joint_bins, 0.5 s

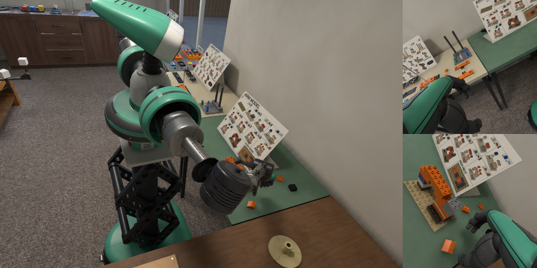R joints 10 95 -36 121 72 -30 2, 379 -333 117, -2 -10 -99, 84 55 -7, 51, tips 15 14 124, 24 79 125, 7 79 126, -10 40 66, -21 39 60. L joints 13 134 -97 121 56 41 36, 114 503 143, 3 -17 -98, -100 2 -3, 50, tips 15 -14 124, 24 -79 125, 7 -79 125, -10 -40 66, -21 -39 59. Torso joints 342. Base. Camera -194 -785 884, 40 69 -60, 90 -42 11

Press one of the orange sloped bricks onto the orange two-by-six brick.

121 93 122 94 153 123 55 134 128 128 128 128 128 128 128 128 128 128 128 128 128 128 128 128 128 128 128 128 128 128 133 128 128 128 128 128 128 128 128 128 128 128 128 128 128 128 128 128 128 128
